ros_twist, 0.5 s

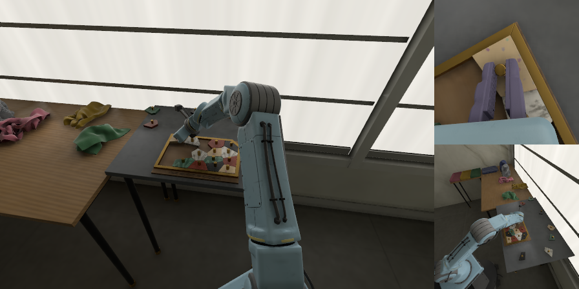R 748 -42 883, 57 43 -70, 60 -80 0, 12. Base. Head -27 40. Camera 16 146 1446, 68 -35 -64, -45 -89 0

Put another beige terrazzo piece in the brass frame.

twist: {linear: {x: 0.001, y: 0.000, z: -0.011}, angular: {x: 0.00, y: 0.00, z: 0.00}}
gripper: {position: 0.007}
cmd_vel: {linear: {x: 0.000, y: 0.000}, angular: {z: 0.000}}
head: {pan: 0.00, tilt: 0.00}
